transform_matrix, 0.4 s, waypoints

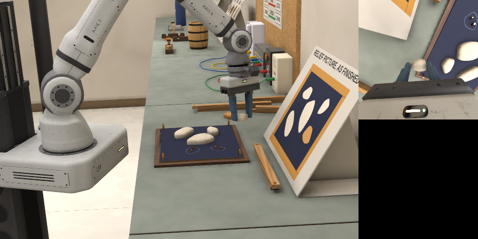R 516 245 58, 5 -4 -100, -70 -72 0, 42. Camera 816 -1291 533, -29 91 -30, 95 29 -5
matrix: 0.713 -0.699 0.052 0.516 -0.697 -0.715 -0.045 0.245 0.069 -0.005 -0.998 0.058; gripper: 0.042

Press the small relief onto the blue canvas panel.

matrix: 0.958 -0.279 0.065 0.493 -0.278 -0.960 -0.018 0.197 0.068 -0.001 -0.998 0.059; gripper: 0.040
